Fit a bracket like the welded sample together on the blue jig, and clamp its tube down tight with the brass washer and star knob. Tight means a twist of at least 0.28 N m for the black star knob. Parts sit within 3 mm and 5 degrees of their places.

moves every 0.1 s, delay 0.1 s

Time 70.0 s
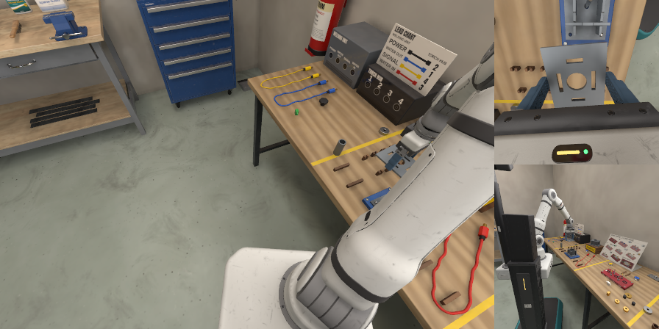C554 R618640348500600501411501454088e568525295 E504554

R511498450499504500500
R510502454499504500500
R508512464499503500500
R506523476500503500500
R503533489
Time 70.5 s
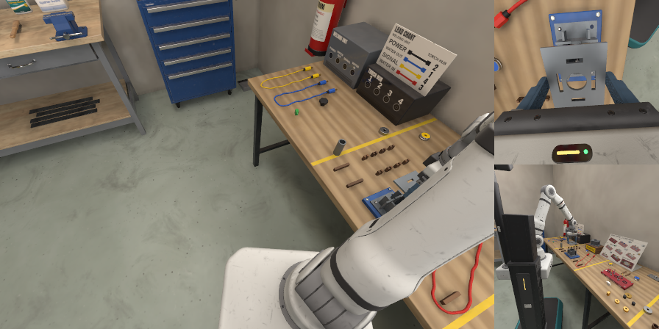C554 R623644325500600500409500460088e568521284 E504554

R502536497
R501532500
R500523500
R499511500
hold
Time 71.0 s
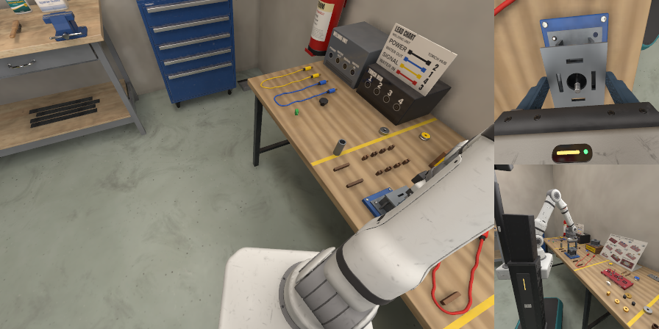C554 R623660323500600500408500461088e577526290 E504554

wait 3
R500499500
R500500500
R500501500
R500501500
R499501500
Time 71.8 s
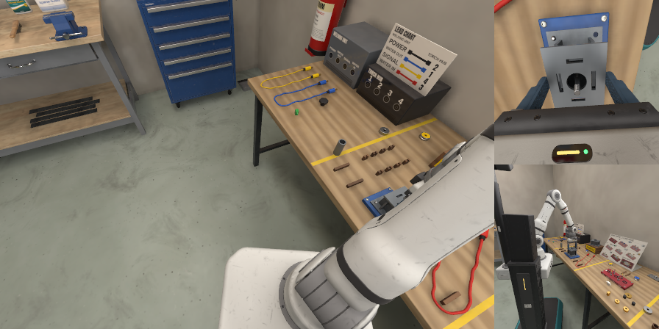C554 R623660323500600500408500461088e578527290 E504554

R499501499
R500503499
R500504500
hold
R500500500
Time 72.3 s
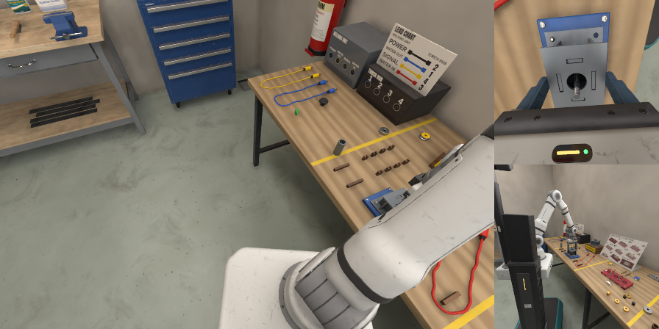C554 R623662323500600500408500461088e579528291 E504554

hold
hold
R500501500500500500512
hold
hold
hold
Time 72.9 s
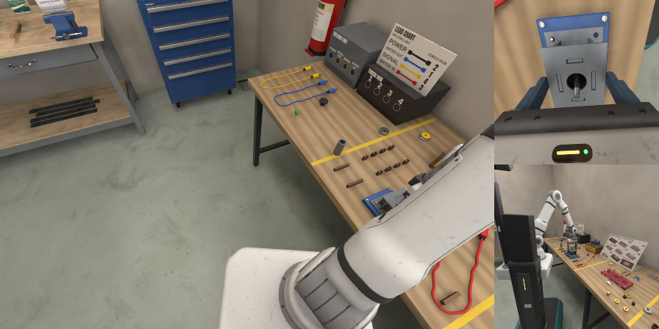C554 R623662323500600500408500461095e579528291 E504554

R500500500
hold
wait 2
R500487500
R500474500
R499462500500498500500
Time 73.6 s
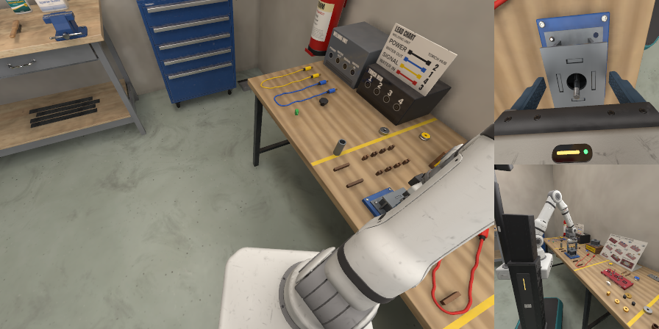C554 R623661323500600500408500461100e578527290 E504554

R499458501500496500460
R496461508500491500460
R492470517500485500460
R486484529500480500460
R482495539500477500463
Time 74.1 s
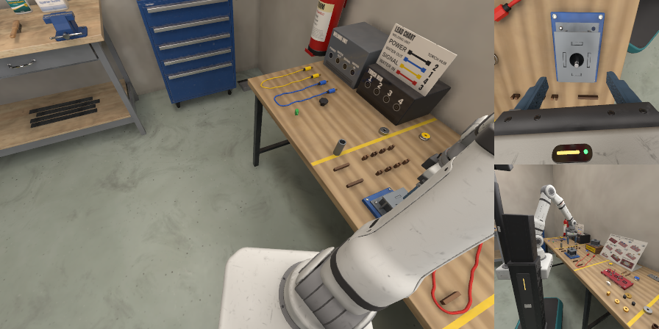C554 R622642327500600500414500449087e567521284 E504554

R478502545499475500500
R478503548500474500500
R477503549500474501500
R477503548500474501500
R477503548500474500500
